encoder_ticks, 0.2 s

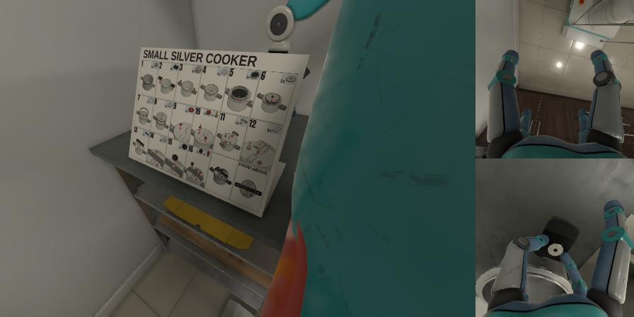R joints 14 108 -48 106 100 -53 -66, 286 -584 97, 0 0 -100, 29 96 0, 29, tips 0 -21 123, 87 0 115, 0 21 123, -86 0 116. L joints 63 82 -69 140 -95 80 -48, 299 297 166, 0 0 -100, -50 -87 0, 126, tips 0 73 123, 73 0 123, 0 -73 123, -73 0 123. Torso joints 505. Base. Head -60 38. Camera 119 -75 291, 39 -68 -62, -87 -50 0
2209,3271,1498,3255,3186,1450,1301,29,0,-21,123,87,0,115,0,21,123,-86,0,116,2768,2986,1265,3640,968,2955,1503,126,0,73,123,73,0,123,0,-73,123,-73,0,123,505,0,0,2048,1366,2480

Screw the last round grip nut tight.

2209,3272,1499,3257,3185,1449,1269,30,0,-21,124,95,0,109,0,22,124,-94,0,110,2768,2986,1265,3641,968,2955,1503,126,0,73,123,73,0,123,0,-73,123,-73,0,123,505,0,0,2048,1368,2480
